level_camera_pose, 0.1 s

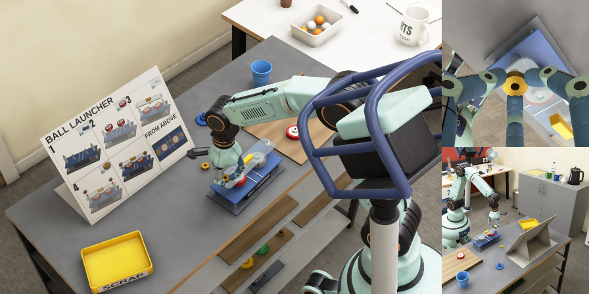R -11 1246 1000, 1 100 -1, 35 0 93, 21, tips 0 -18 146, 15 10 145, -16 9 145. Base. Camera 1367, -1 75 67, 100 2 0
R497811500501600499535500593021t500500500i500500500m500500500 B500500500

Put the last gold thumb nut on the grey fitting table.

R498811500500600500484500599006t500514493i484489490m518491489
